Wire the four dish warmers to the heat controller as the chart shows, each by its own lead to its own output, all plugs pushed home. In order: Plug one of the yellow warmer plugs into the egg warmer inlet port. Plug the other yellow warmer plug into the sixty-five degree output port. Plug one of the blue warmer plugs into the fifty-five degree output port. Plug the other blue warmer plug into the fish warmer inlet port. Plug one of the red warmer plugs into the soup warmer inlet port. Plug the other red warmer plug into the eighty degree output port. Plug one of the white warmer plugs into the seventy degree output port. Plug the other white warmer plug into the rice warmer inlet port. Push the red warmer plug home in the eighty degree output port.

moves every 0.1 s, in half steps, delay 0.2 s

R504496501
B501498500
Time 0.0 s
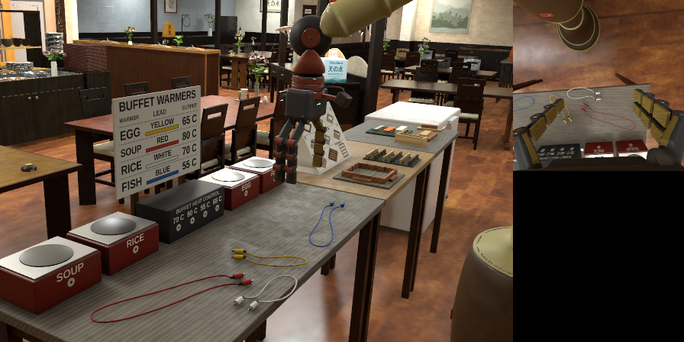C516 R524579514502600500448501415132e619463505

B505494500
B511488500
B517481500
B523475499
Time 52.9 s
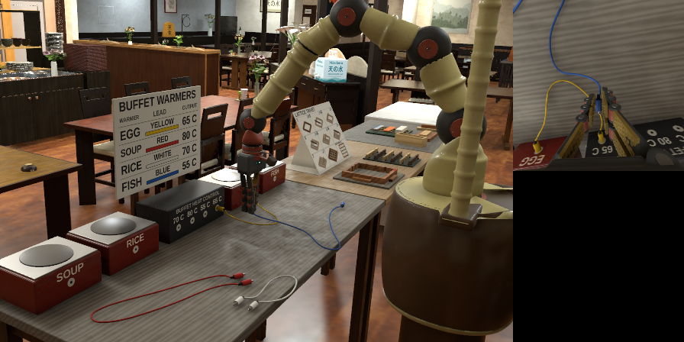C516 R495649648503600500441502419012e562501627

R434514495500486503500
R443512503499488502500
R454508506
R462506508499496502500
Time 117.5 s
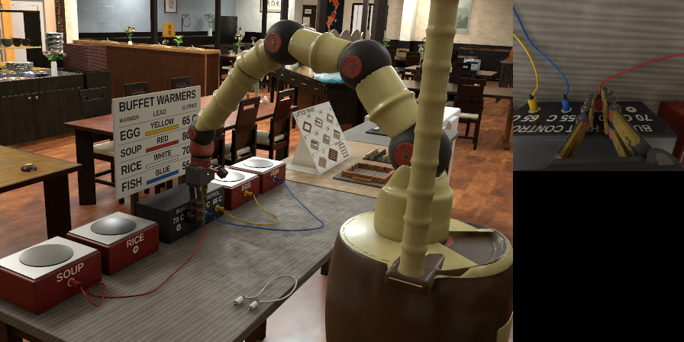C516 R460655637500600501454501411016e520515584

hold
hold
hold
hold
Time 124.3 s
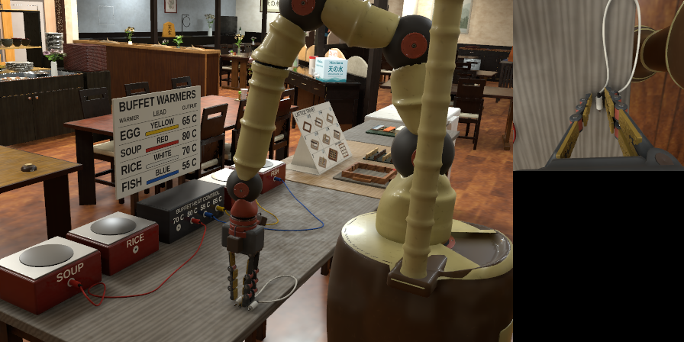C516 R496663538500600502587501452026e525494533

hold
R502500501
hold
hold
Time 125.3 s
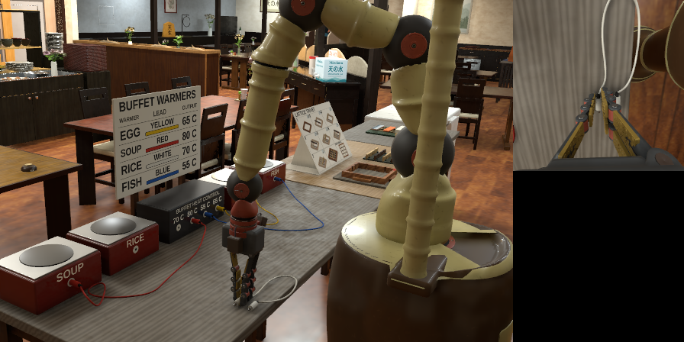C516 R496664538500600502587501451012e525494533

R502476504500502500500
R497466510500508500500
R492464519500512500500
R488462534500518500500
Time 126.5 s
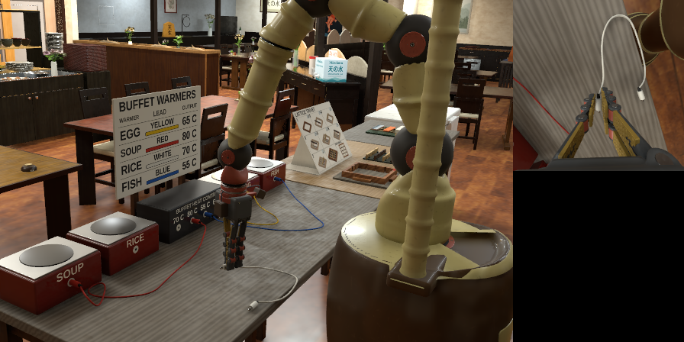C516 R488650559501600501558501418012e532487544

R481498562501538498500
R479500560500538500500
R481500562502538501500
R481498564502540501500
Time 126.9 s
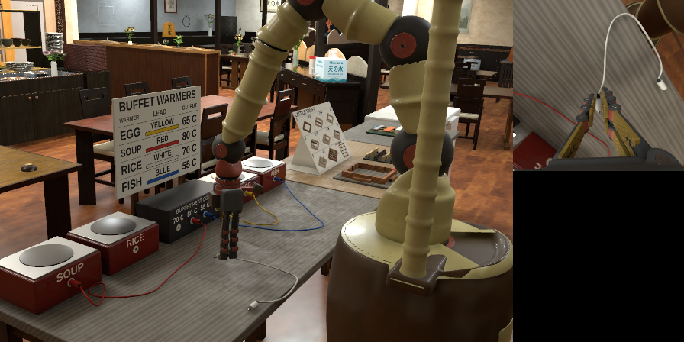C516 R484650572502600501534500406012e530489550

R480496566502538501500
R477498566502538501500
R475500565502538501500
R474500564500538500500
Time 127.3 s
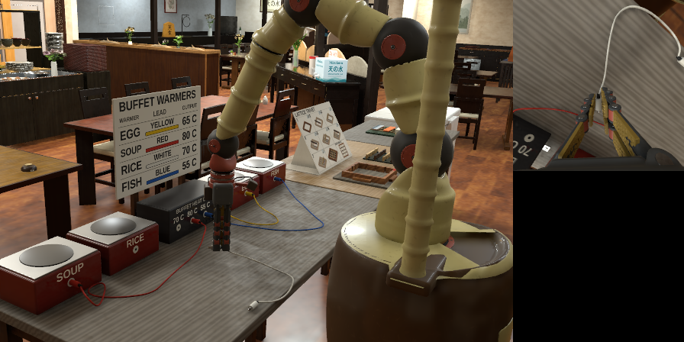C516 R479650585501600501507501400012e528493557

R474500564500538500500
R474502564500536500500
R471500564502536501500
R468500564502534501500
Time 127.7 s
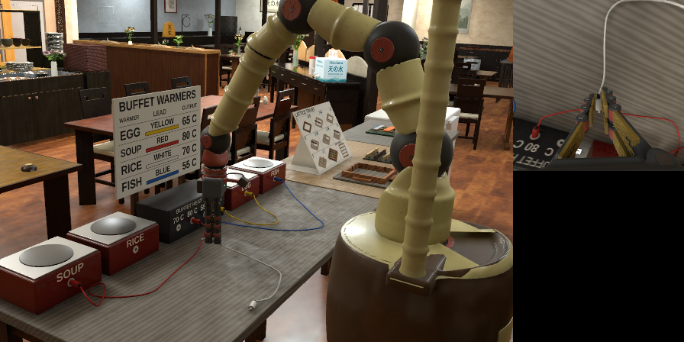C516 R473651598502600500481501402012e525497564

R466504560502530501500
R464506556502524501500
R465506549502520501500
R467506540502516501500
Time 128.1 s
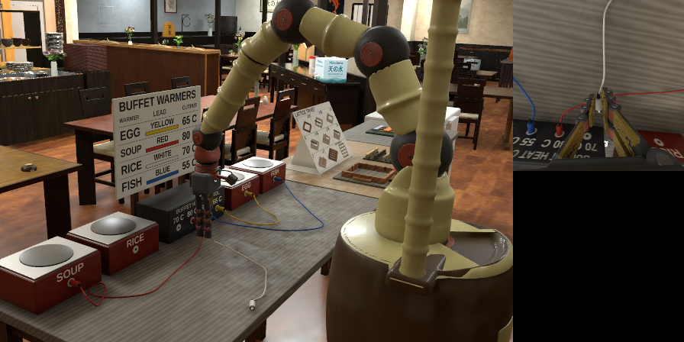C516 R465653610502600500461501408012e522503570

R472506531502512501500
R475506524
R480502518500502500500
R487500513500502500500
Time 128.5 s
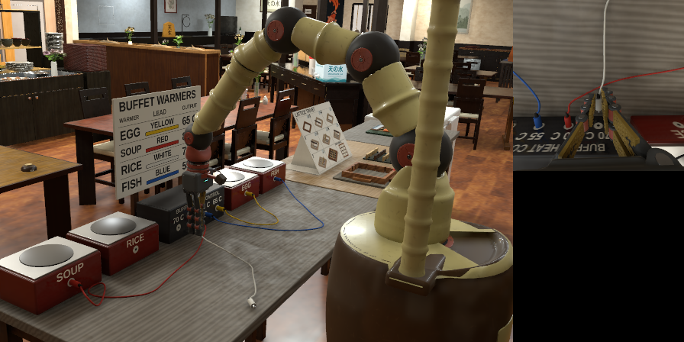C516 R459654618502600500453501412012e519509574

R492498506
hold
R501496498
hold
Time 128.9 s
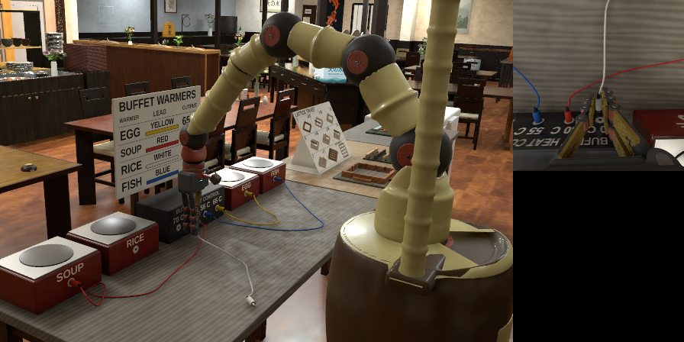C516 R456655619502600500452501412012e517511575

hold
R500498500
R499498502
R497498503500498500500
R495496503
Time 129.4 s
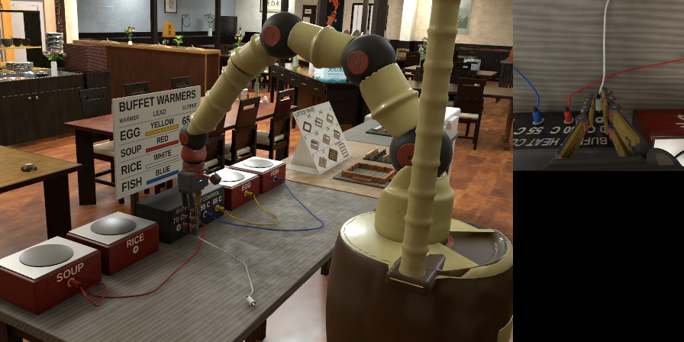C516 R456655619502600500452501412012e517511575

R493496505
R491496505
R491498505
R491498505
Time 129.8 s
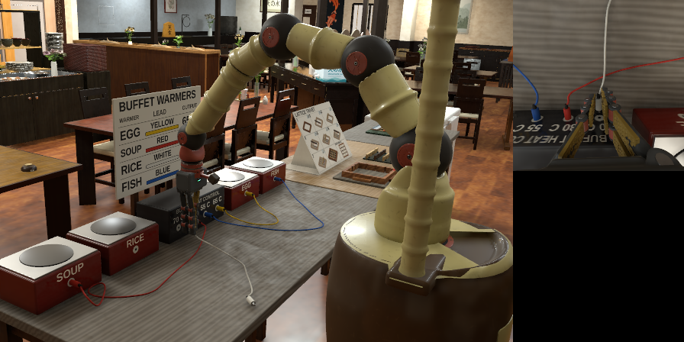C516 R455655620502600500453501412012e516512575

R493496505
R492496504
R493496502
R492496504
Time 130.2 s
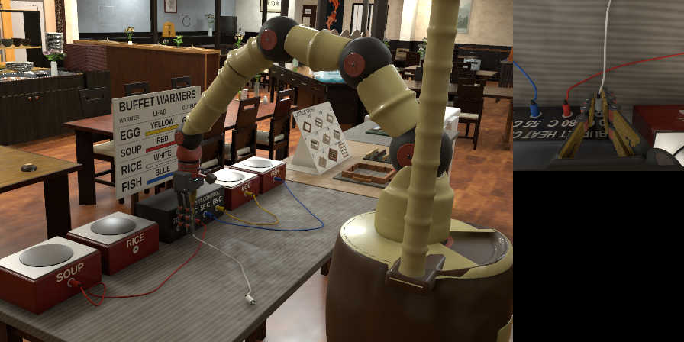C516 R453655621502600500453501412012e515513576

hold
R495496503
hold
hold
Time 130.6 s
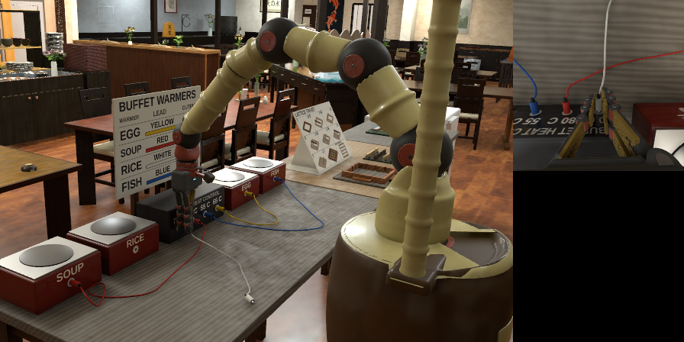C516 R452655622503600500453501412012e515514576

R495496503
hold
R493496505
R491498505502498504500
R489498507
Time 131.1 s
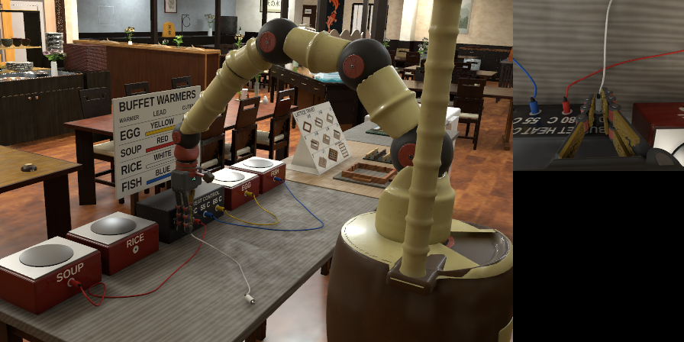C516 R451655622503600500453501412012e515515576

R489496507
R485494509
R485494509
R488494505
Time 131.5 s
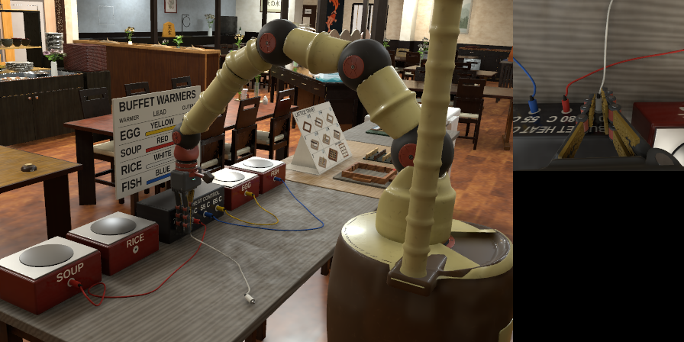C516 R450655622502600500453501412012e514516577

R486494507503500505500
hold
R484494507
hold
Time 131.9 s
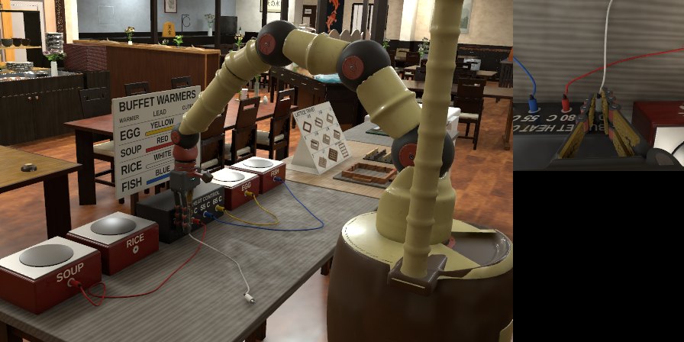C516 R450655622502600500453501412012e514516577

hold
R485494509
hold
R484492510
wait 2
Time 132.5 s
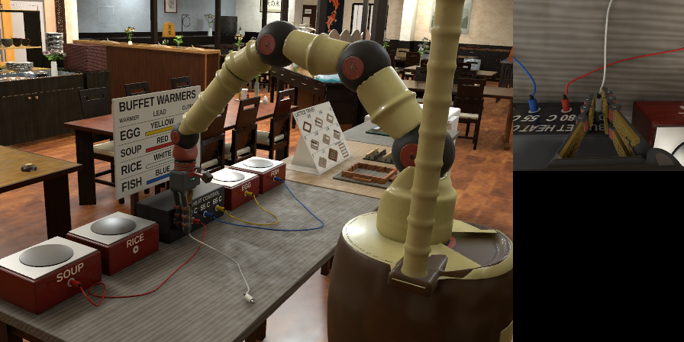C516 R450655622503600500453501412012e514516577

R484492510
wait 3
R485492509
R488492508
R489492507503500505500
R492492506
R495494503502500504500
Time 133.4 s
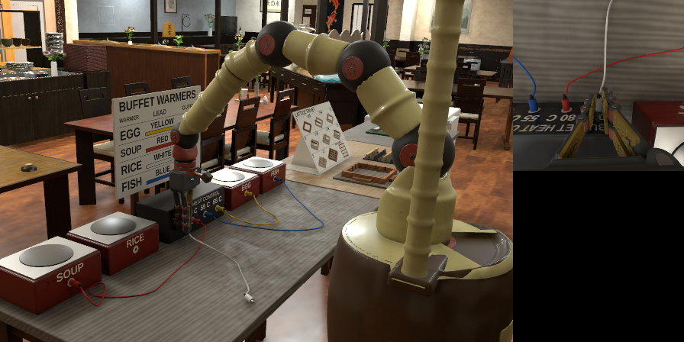C516 R450655622503600500453501412012e514516577

R497494503
R502494501
hold
R502494501502500501500
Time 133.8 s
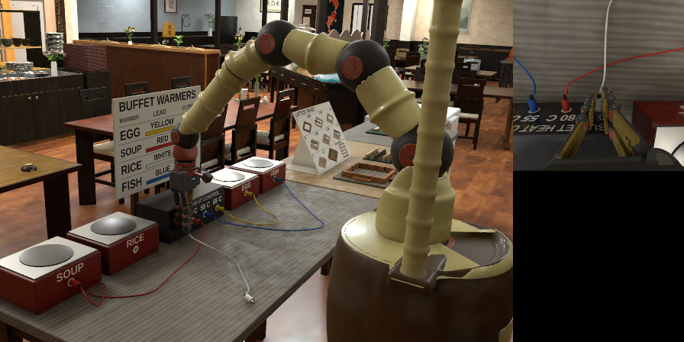C516 R450655622502600500453501412012e514515577

hold
hold
R502494501502500501515
hold
